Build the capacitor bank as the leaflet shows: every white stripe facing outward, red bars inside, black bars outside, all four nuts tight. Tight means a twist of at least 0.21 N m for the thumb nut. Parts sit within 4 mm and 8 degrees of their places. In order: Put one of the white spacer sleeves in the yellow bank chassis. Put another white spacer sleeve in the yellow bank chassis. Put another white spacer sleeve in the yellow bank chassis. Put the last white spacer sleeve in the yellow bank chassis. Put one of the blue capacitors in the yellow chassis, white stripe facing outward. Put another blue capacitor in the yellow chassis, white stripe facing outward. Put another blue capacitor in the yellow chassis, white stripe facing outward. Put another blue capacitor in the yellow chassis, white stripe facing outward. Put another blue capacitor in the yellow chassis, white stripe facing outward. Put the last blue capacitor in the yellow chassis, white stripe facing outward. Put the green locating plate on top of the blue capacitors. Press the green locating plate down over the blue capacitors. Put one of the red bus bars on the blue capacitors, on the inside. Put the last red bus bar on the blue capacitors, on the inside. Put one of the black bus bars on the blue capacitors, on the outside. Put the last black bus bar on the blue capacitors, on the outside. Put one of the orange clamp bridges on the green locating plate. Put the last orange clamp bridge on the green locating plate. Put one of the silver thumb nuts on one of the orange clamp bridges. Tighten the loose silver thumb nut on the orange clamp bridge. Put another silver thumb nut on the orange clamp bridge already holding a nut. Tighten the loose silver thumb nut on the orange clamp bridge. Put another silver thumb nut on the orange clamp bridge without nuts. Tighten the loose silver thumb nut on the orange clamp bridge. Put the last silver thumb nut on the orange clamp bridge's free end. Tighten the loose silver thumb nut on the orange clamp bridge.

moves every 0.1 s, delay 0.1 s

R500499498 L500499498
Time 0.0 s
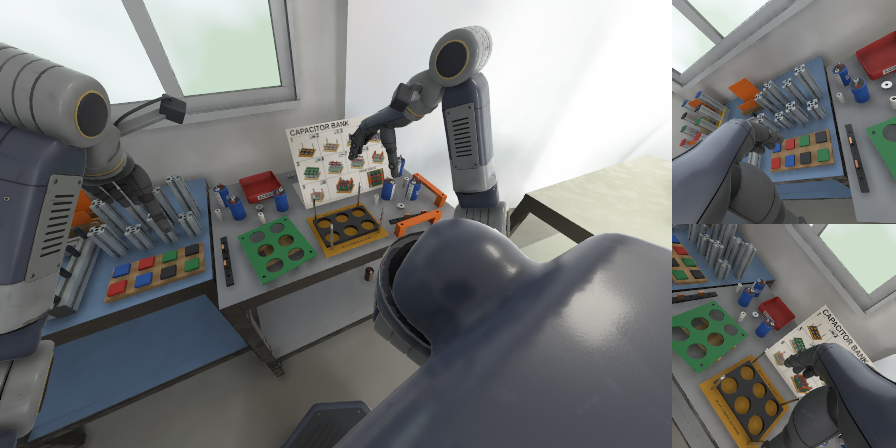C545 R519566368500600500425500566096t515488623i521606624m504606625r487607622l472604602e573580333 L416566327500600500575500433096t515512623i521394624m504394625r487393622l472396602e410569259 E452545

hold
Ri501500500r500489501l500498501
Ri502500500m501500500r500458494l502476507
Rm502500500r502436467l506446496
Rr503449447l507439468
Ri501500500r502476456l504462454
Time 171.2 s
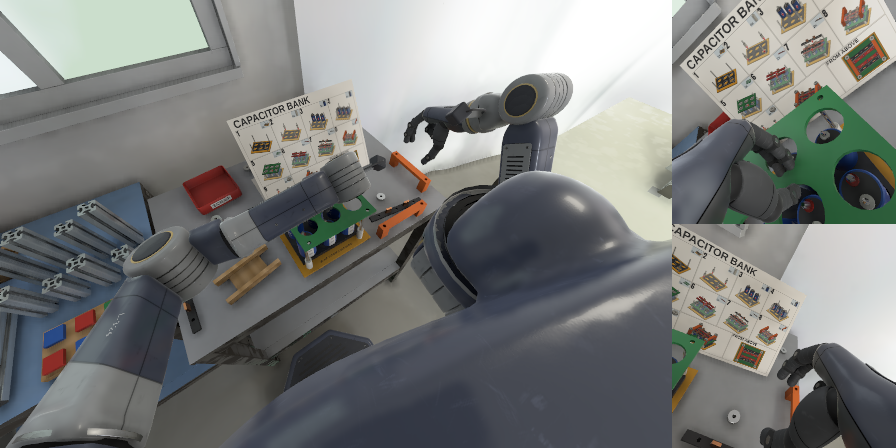C558 R548591366480598508462485591057t515511624i524583625m506583625r490540566l479539559e588606295 L489621344500600501555501416013t516468624i523440626m507439625r490457556l478458551e436582284 E467557

L498503499503501499500
L499502499502501500500
L500502498
L500502498
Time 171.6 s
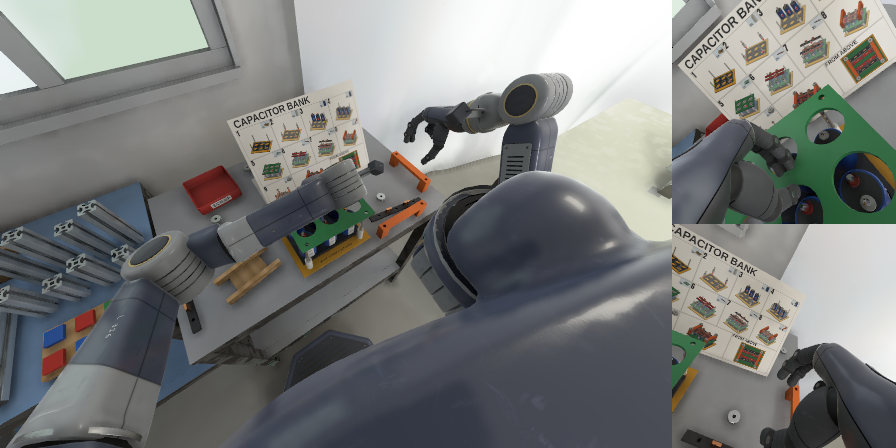C558 R548591366480598508462485591057t515511624i524583625m506583625r490540566l479539559e588606295 L489622344500600503554503416013t516468624i523440626m507439625r490457556l478458551e435584283 E467557

L500502498
L500501499
L500502499
L499498498
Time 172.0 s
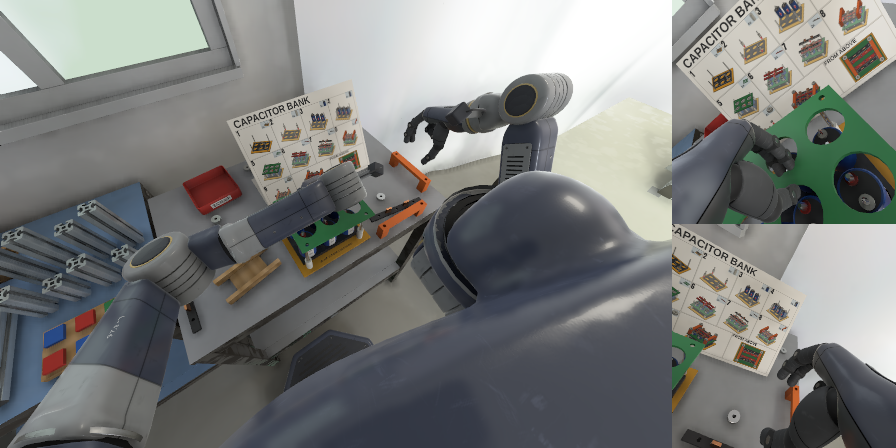C558 R548591367480598508462485591057t515511624i524583625m506583625r490540566l479539559e588606296 L489623345500600503554503416013t516468624i523440626m507440625r490457556l478458551e435584283 E467557

hold
L500499499
hold
hold
hold
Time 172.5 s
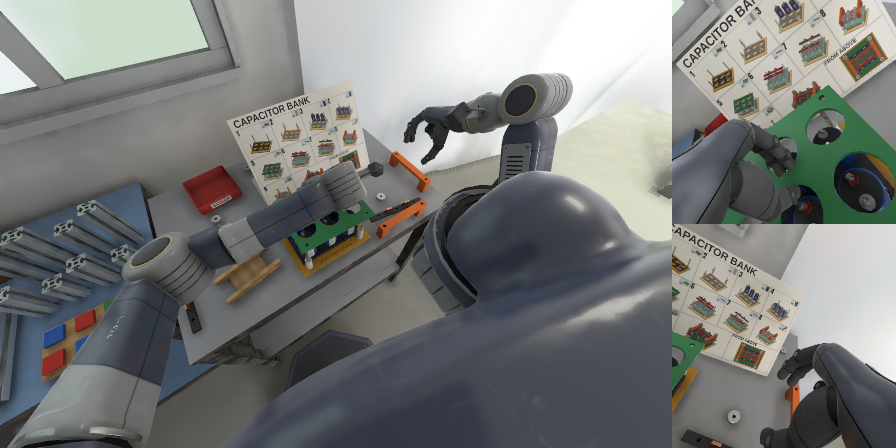C558 R548591367480598508462485591057t515511624i524583625m506583625r490540566l479539559e588606295 L489623344500600503554503416013t516468624i523440626m507439625r490457556l478458551e435584283 E467557

Rt500495500i500505500m500505500 Lt502484495i499510497m499507497
Rt500487500i500513500m500513500 Lt501495499i500503499m500502499
Rt500482500i499515501m500519500 Lt500501500i500499500m500499500
Lt500502500i499498500m500498500
Ri500507499 Lt500503500i499497500m500497500
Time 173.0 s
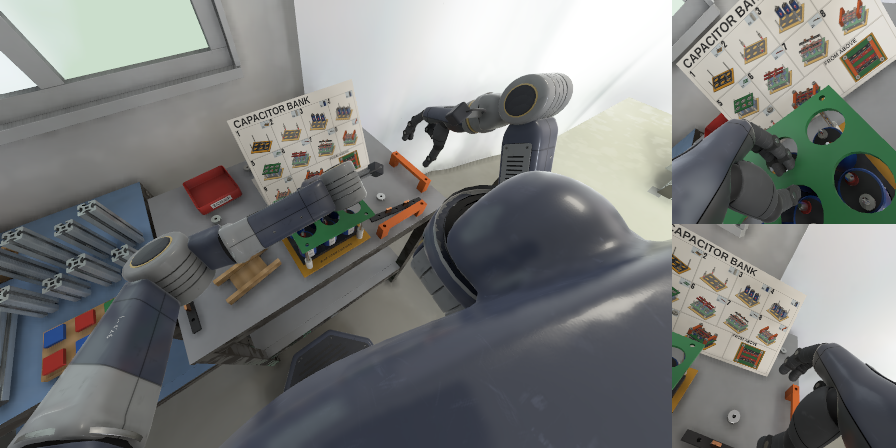C558 R548591367480598508462485591087t515495625i524597626m506598626r490540566l479539559e588606295 L489623344500600503554503416017t516470624i524439626m507438626r490457556l478458551e435584283 E467557

Ri500504499 Lt500504500i500495500m500495500r500500501
Rt500499500 Lt500509500i500489500m500490500r500501502l500501501
Lt500506500i501491500r500502506l501502505
Lr500501504l500501504
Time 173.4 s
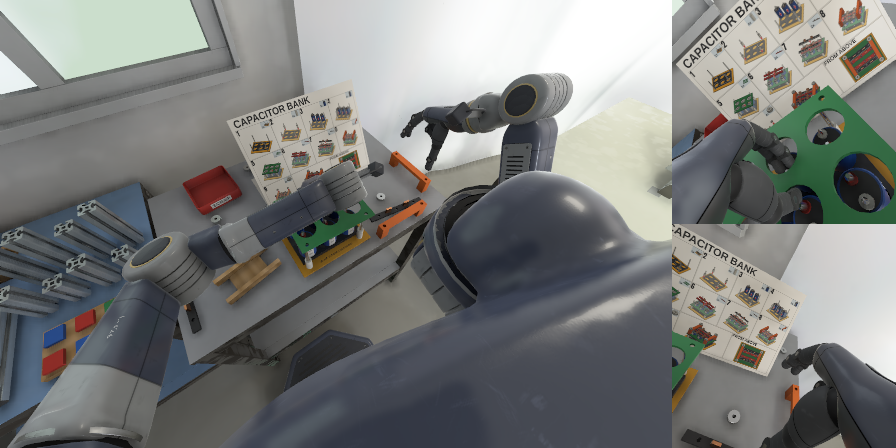C558 R548591367480598508462485591096t515491624i524602625m506602625r490540566l479539559e588606296 L489623344500600503554503416031t515477624i523431626m507431625r490458557l478459551e435584283 E467557

Lr500501506l500501503
Lr500501505l501502503
Lr500501505
R498501498 Lr500500502l501501502
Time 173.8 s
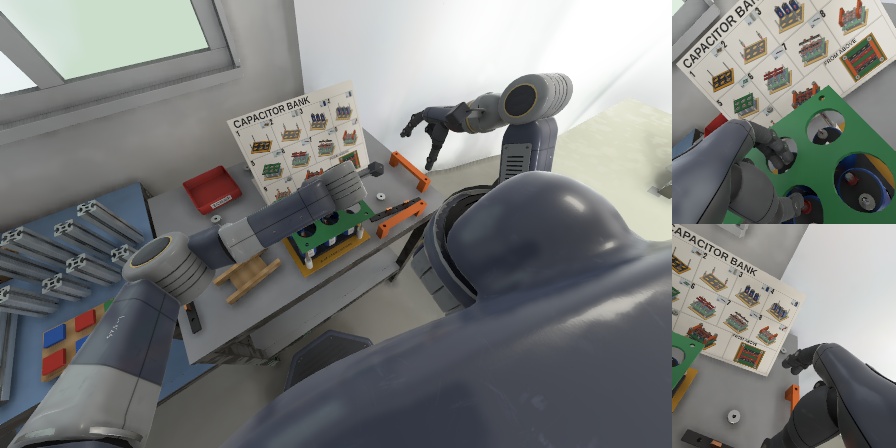C558 R548591367480598508462485591096t515491624i524603625m506602625r490540566l479539559e588606296 L489623344500600503554503416036t515478624i524427626m507427625r490460565l479462557e435584283 E467557

R491507497498499502500 Lr500500501l500500501
R482514496495497504500 L499498499
R474521496493495506500 L500490499l500499501
R468527497491495508500 L498481497501500499500
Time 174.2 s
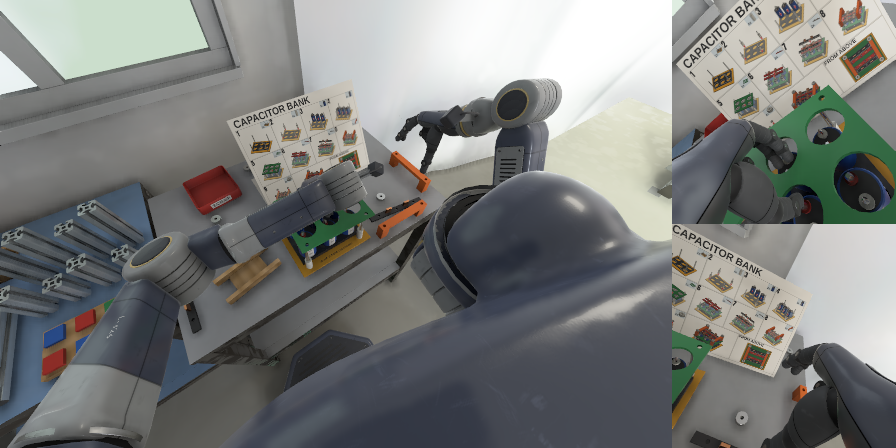C558 R543596366476597502460488591096t515491624i524603625m506602625r490540566l479539559e584610296 L489622344500600503554503416036t515478624i524427626m507427625r490460566l479462558e435583283 E467557

R465530497490495509500 L490478491502499495500l500499501
R465531497490495509500 L480480486504498491500
R465531496490495508500e483514497 L473485481506498488500l500500501
R466529494490496507500e485511496 L469491478507498487500e458518475
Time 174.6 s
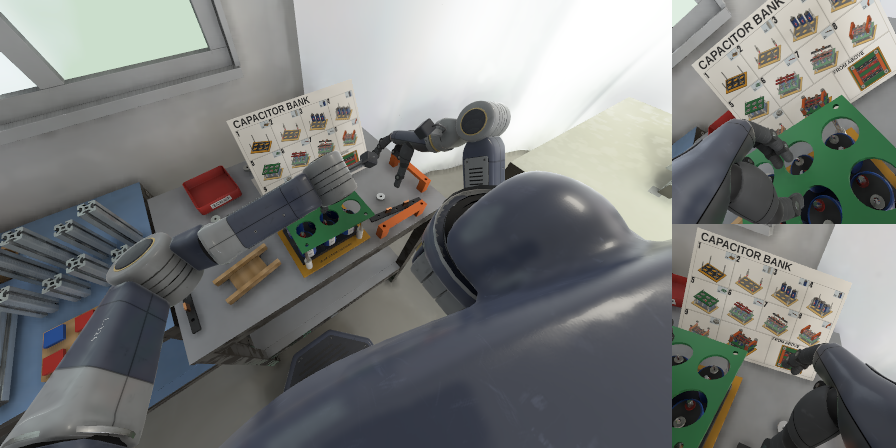C558 R528609364464592485454496589096t515491624i524603625m506602625r490540566l479539559e576617295 L484613341509599508556501417036t515478624i524427626m507427625r490460566l479461559e424586279 E467557

R473523495492497506500 L468499478507497487500e458523468
R481517496494498505500 L469507478508497486500e462530459
R490509497 L470513477508497486500e467535450
L472516478507497488500e474534446
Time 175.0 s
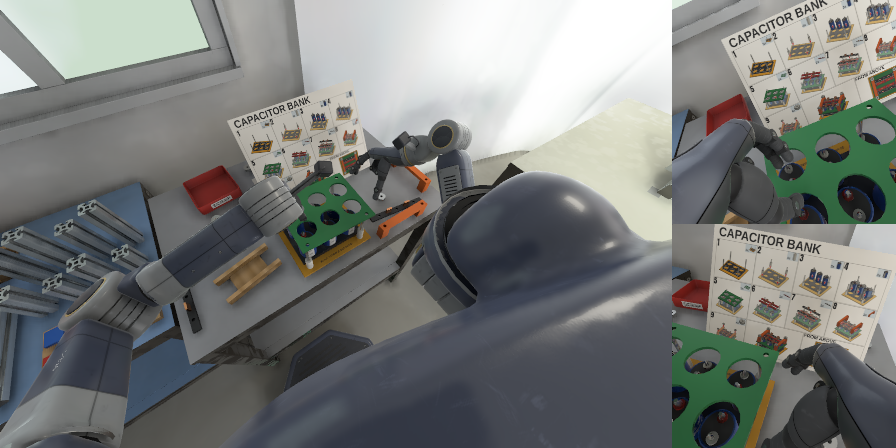C558 R517619362458586473450502587096t515491624i524603625m506602625r490540566l479539559e572620294 L471614332529593521559499419036t515478624i524427626m507427625r490460566l479461560e407599261 E467557

L477515482506498490500e483528451
R501499499 L483511488504499493500
L491506494502499496500
hold
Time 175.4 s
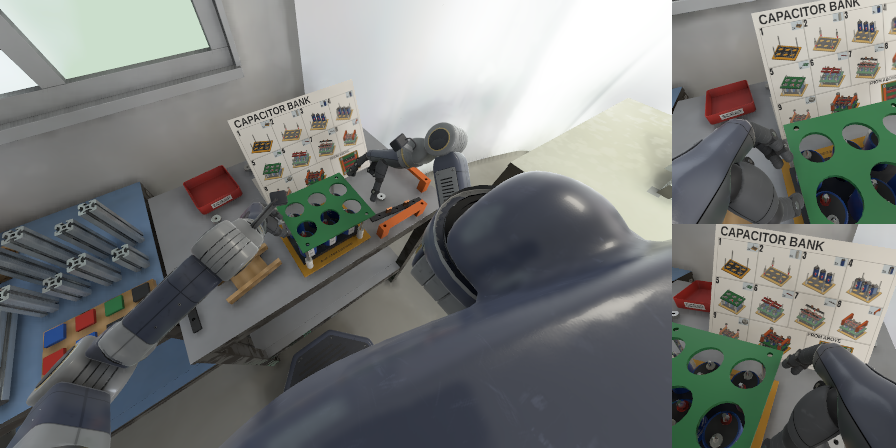C558 R517619362458587474450502587096t515491624i524603625m506602625r490540566l479539559e572620294 L463619326540587529561498421036t515478624i524427626m507427625r490460566l479461560e403608245 E467557

hold
hold
Lt500505500i500496500m500496500
Lt500513500i500487500m500487500
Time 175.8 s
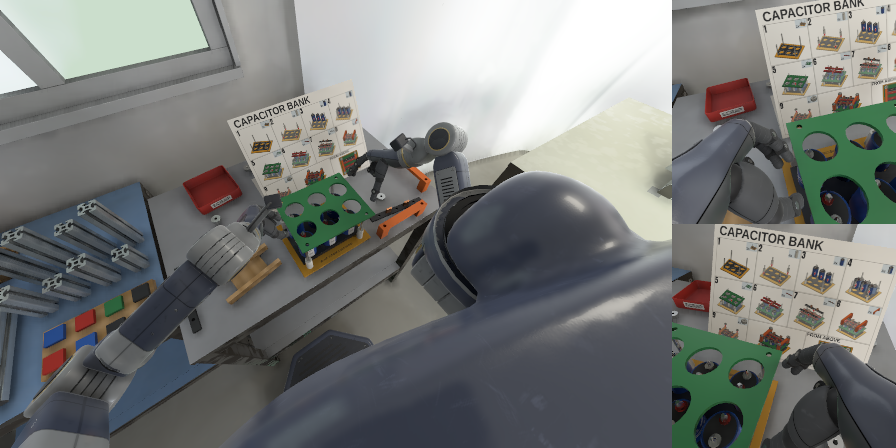C558 R517619362458587474450502587096t515491624i524603625m506602625r490540566l479539559e572620294 L463620326541587529562497421036t515478624i524427626m507427625r490460566l479461560e402608245 E467557

Lt500521500i500480500m500480500
Lt500525500i500475500m500475500
hold
Lt500510499
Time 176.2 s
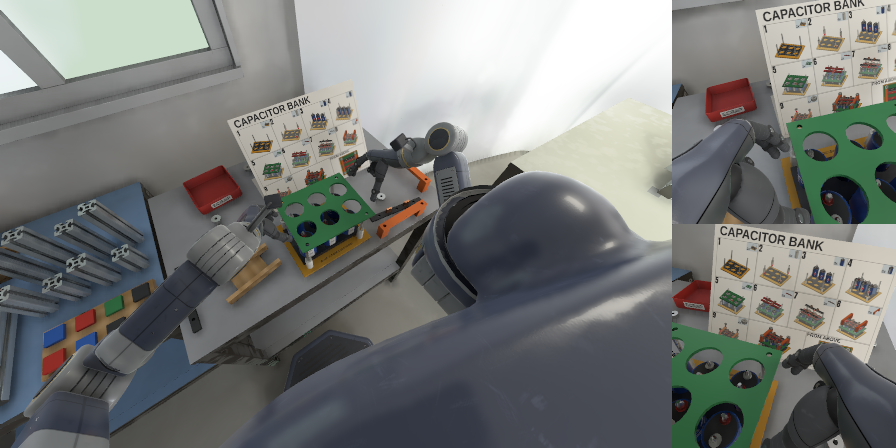C558 R517619362458587474450502587096t515491624i524603625m506602625r490540566l479539559e572620294 L463620326541587529562497421085t515503625i524402626m507403626r490460566l479461560e402608245 E467557

hold
hold
hold
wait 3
R500501499 L500501498
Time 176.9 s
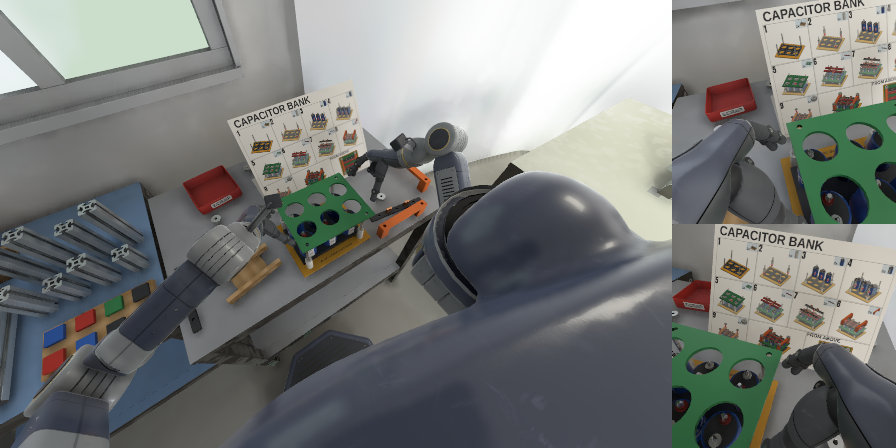C558 R517619362458587474450502587096t515491624i524603625m506602625r490540566l479539559e572620294 L463620326541587529562497421096t515509624i524398625m507398626r490460566l479461560e402608245 E467557

R499506499 L499506499500501500500
R499512498500501500500 L499511500500502500500
R500515498500502500500 L498514500
R500514497 L499514500501501500500
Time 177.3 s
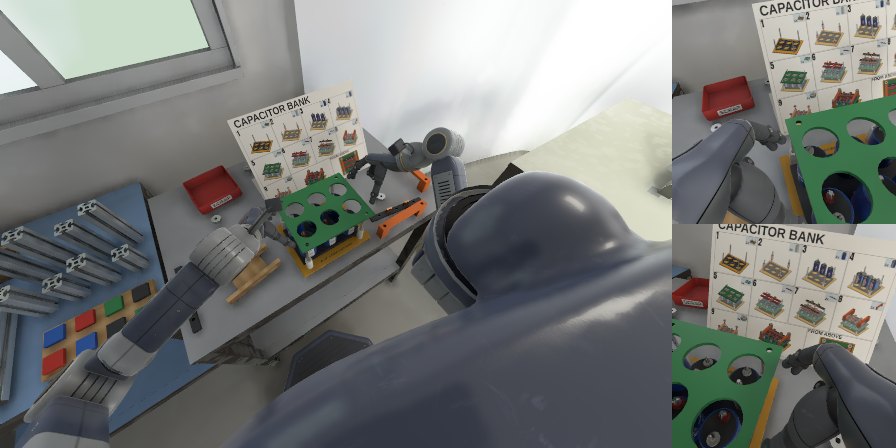C558 R517624362457587474452502587096t515491624i524603625m506602625r490540566l479539559e569622291 L462624326541587528560497420096t515509624i524398625m507398626r490460566l479461560e403610242 E467557

R496511495500501500500 L504510502501501500500
R493506493 L508505504500501500500
R493497494 L507497503e500494511
R496492496 L504491502e498493510
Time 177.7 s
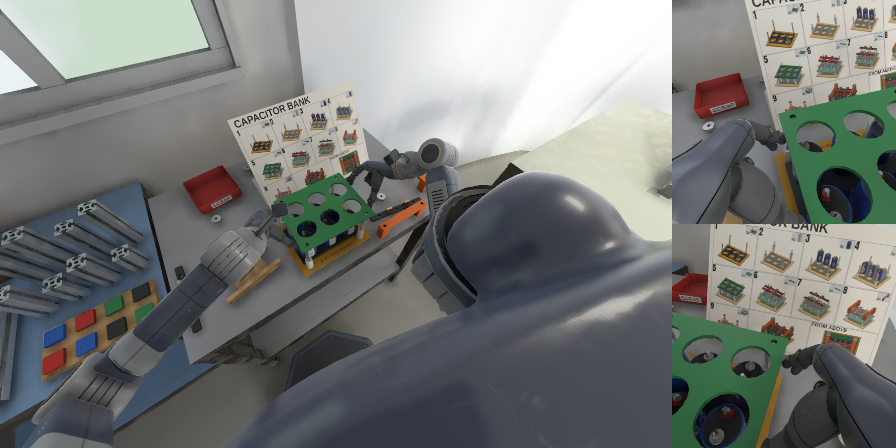C558 R515626360457587474452502588096t515491624i523602625m506602625r490540566l479539559e566624288 L465627328541587527559497419096t515509624i524398625m507398626r490460566l479461560e404610243 E467557

R498493498 L502492500
hold
hold
Rt502500500i502500500
R495499497501499500500t503500500 L498500496500499500500t502500500
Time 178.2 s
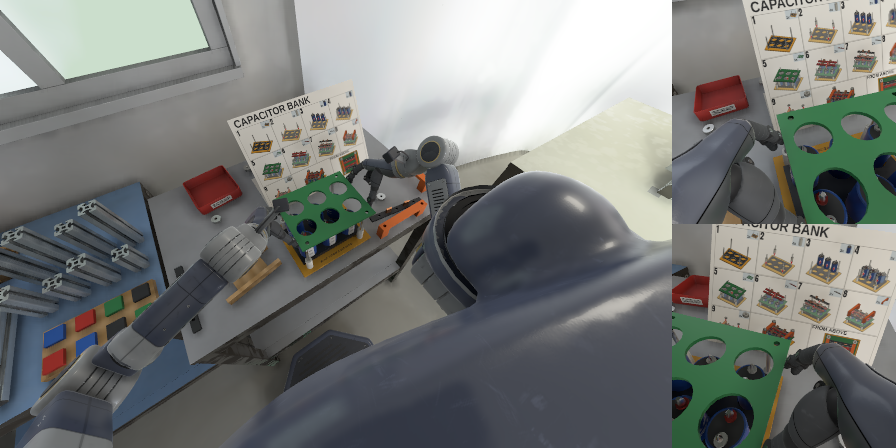C558 R515625360457587474453503588096t513491624i523603625m506602625r490540566l479539559e567624289 L465625328541587528559497419096t514508624i523398625m507398626r490460566l479461560e404609245 E467557

R492500496501498500500i502499500 L496501494501498499500t503500500
R492502496500498500500 L496503493501498499500
R494504496500498500500t503500500 L497505494
R497507497 L499507496
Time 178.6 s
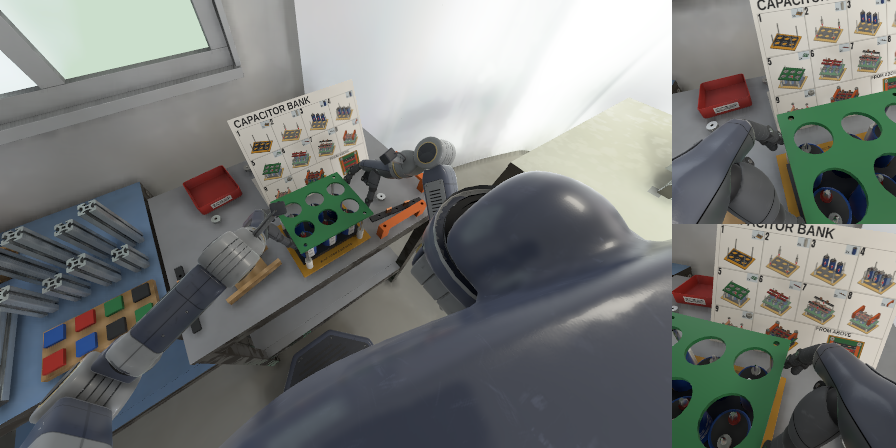C558 R513626360458587474451502587096t514492624i523602625m506602625r490540566l479539559e566624289 L463626326541586529561498421095t514508624i523398625m507398626r490460566l479461560e404611241 E467557

R499508497 L500508498t504501500
R499508498t503499500 L500509499i502500500
R498508498 L500509499t504500500
R498509498i502500501 L500508499
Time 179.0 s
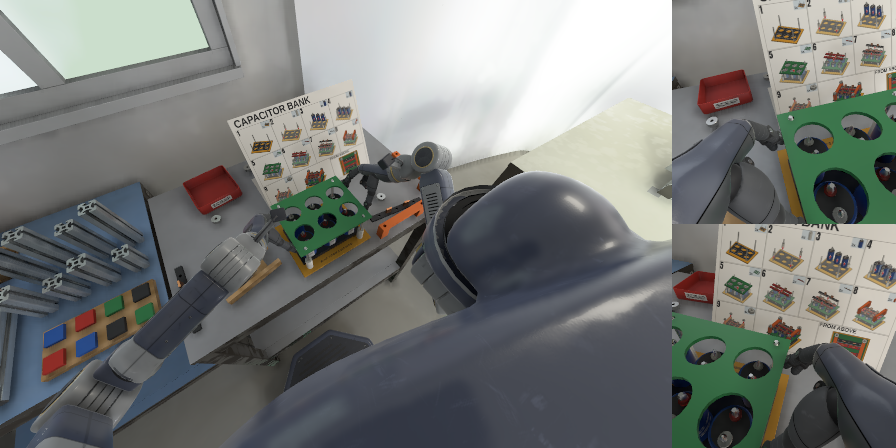C558 R512630359458587474450502587096t515491624i523602625m506602625r490540566l479539559e564626286 L463631326541586529561497421096t515509624i524398625m507398626r490460566l479461560e404613238 E467557

R498508498 L500507499t503499500i501499500
R499505498 Lt503498500
Rt503500500 Lt503496501
Rt503501500
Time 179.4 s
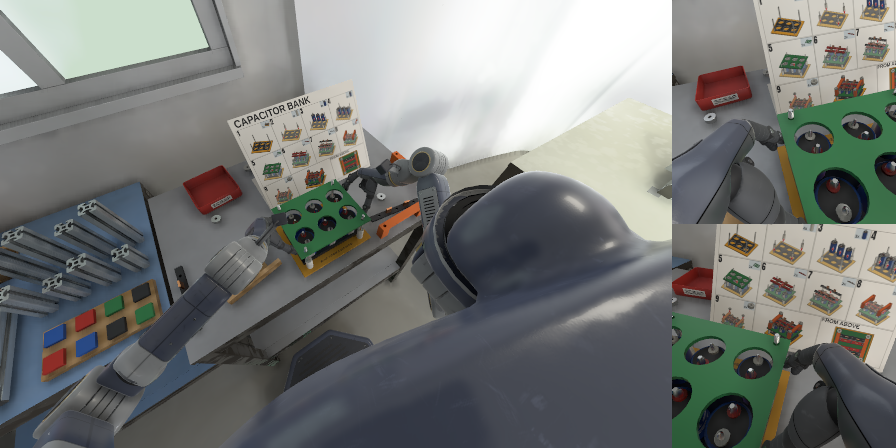C558 R512633360458587474450502587096t515491624i524602625m506602625r490540566l479539559e562626285 L463633326541586529561497421095t515507624i524397625m507398626r490460566l479461560e405613237 E467557

Rt503502500
R498500498t502503500 L501501499
R499506498t502503500 L500507499e499500498
R499512498 L500513499i501501500e500502495
R499516498e486505493 L500516499t503499500e502504493
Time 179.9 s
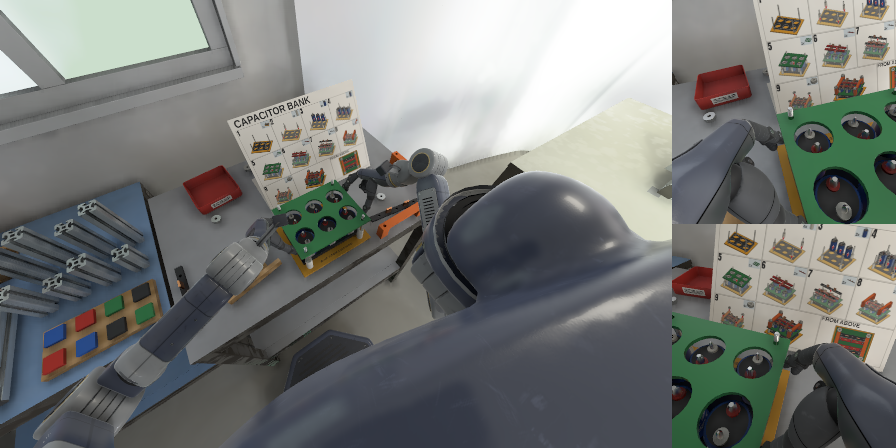C558 R512636360458587474450502587093t516494624i524603625m506602625r490540566l479539559e561627284 L463636326541586529561497421093t516506624i524397625m507398626r490460566l479461560e405614236 E467557

R498518498e484506493 L500517498e503505492
R498518498 L499517498e503505492
R499516499i500499501 L500515498e503504493
R500513500 L499512499e502503496
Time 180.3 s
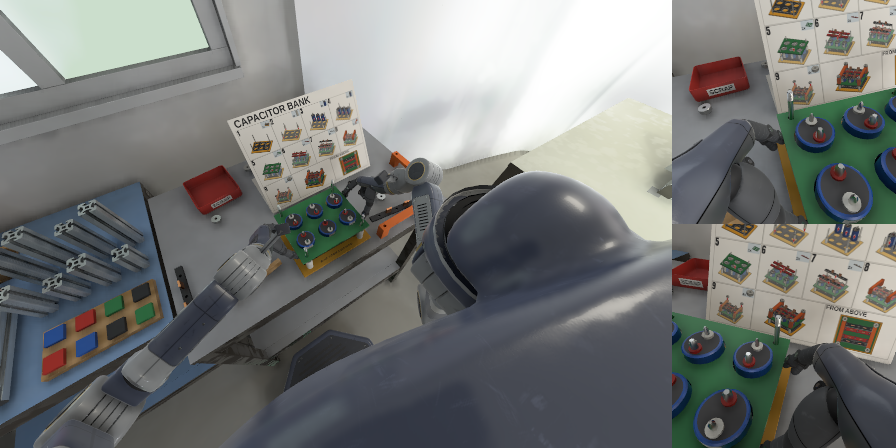C558 R512643360458587474450502587093t516495624i524603625m506602625r490540566l479539559e556629281 L463643326541586529561497421092t516505624i524398625m507398626r490460566l479461560e406616232 E467557

R502510501e494502499 L498509498500500501500e501502497
R506506503e496500502 L495505496i500500501e498500495
R508501504t499498501e501499505 L492502494t499501500i499500500
R506499503500500500500t498497500i500502499e503499504 L494500495t497503500
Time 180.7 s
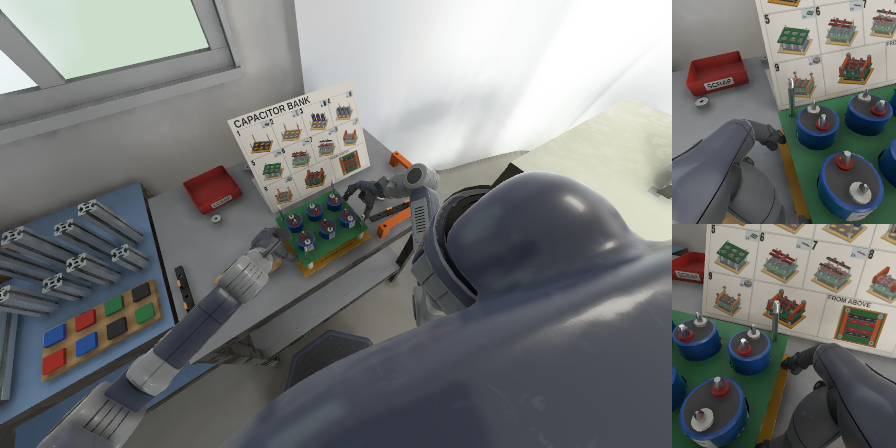C558 R514646361458587474450502587092t517494624i524600626m506602625r490540566l479539559e554630281 L461646325541587529561498421092t518505624i524398626m507398626r490460566l479461560e406616230 E467557

Rt498497500
Lt498502500
hold
hold
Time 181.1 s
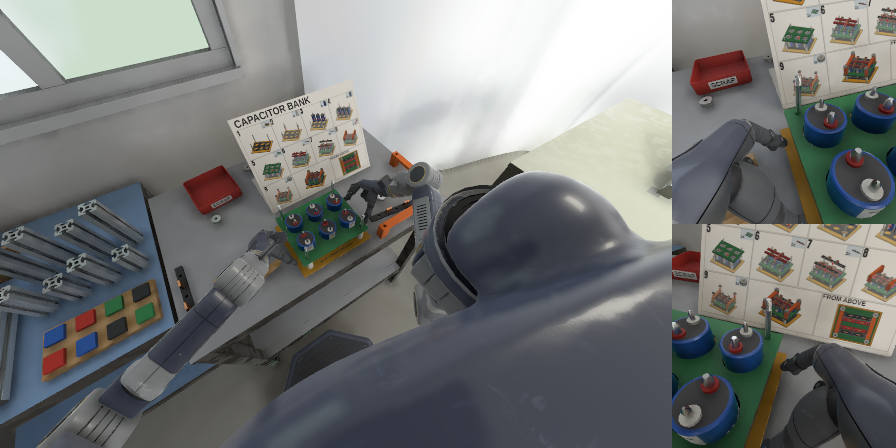C558 R515646362458587473450502587094t515491624i524598627m506602625r490540566l479539559e555629282 L460646325541587529561498421094t515509624i523402627m507398626r490460566l479461560e405616229 E467557

hold
L500500499
hold
L500500499
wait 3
R500499498 L500499499
hold
R500498498 L500497500
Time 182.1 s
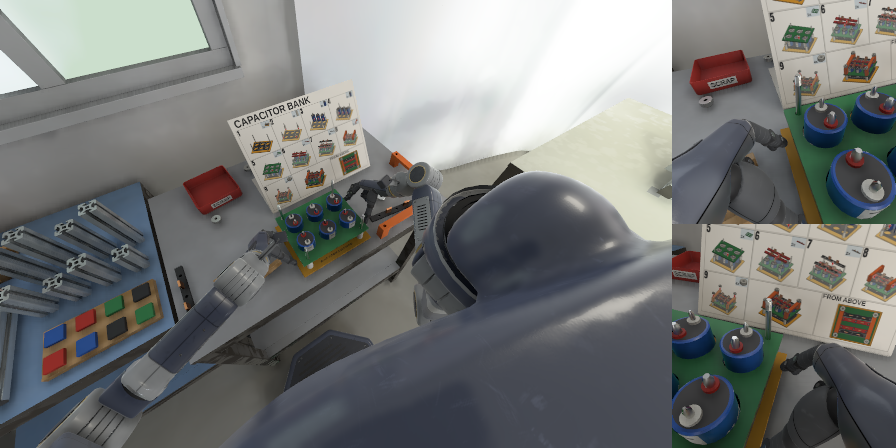C558 R515646362458587473450502587094t515491624i524598627m506602625r490540566l479539559e555629282 L460646325541587529561498421093t515509624i523402627m507398626r490460566l479461560e405616229 E467557

R500491498 L500488500
R501482498 L499477499
R501473498 L498466497
R501466499 L494458494499500501500e489487514
